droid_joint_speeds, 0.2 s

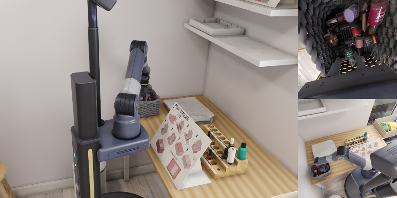R joints -54 59 68 1 59 147, 363 432 93, -7 -7 -99, 100 -6 -7, 42. Torso joints 534. Base. Camera -482 -1271 1034, 42 80 -44, 89 -45 4

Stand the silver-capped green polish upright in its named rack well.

[0.04, 0.08, -0.07, 0.08, 0.03, -0.04, 0.62, 0.000, 0.000, 0.000, 0.00]
